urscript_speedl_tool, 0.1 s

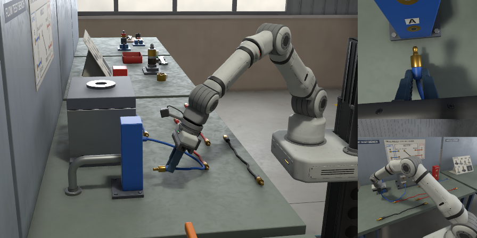R -16 564 1271, -41 91 -7, -16 0 99, 15. Camera 630, 0 31 95, 100 -1 0

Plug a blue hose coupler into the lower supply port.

speedl(in_tool([0.075, 0.005, 0.032, 0.00, 0.00, 0.00]), a=5)
rq_move(255)
